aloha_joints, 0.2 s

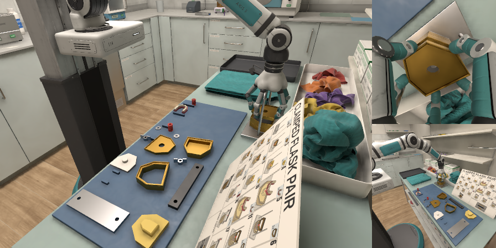R joints 0 68 58 0 54 9, 755 5 87, 0 0 -100, 99 -14 0, 84, tips 0 -52 146, 48 -17 146, 26 42 146, -26 41 146, -48 -17 146. Torso joints 730. Base. Camera 739 -759 496, -31 78 -54, 94 35 -4
[-0.007, 1.187, 1.015, -0.005, 0.934, 0.150, 0.53, 0.000, -0.052, 0.146, 0.048, -0.017, 0.146, 0.026, 0.042, 0.146, -0.026, 0.041, 0.146, -0.048, -0.017, 0.146, 0.730, 0.000, 0.000, 0.000]

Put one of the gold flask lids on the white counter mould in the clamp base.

[-0.008, 1.169, 1.051, -0.007, 0.893, 0.151, 0.43, 0.000, -0.028, 0.140, 0.019, -0.001, 0.136, 0.027, 0.009, 0.137, -0.026, 0.009, 0.137, -0.019, -0.001, 0.135, 0.730, 0.000, 0.000, 0.000]
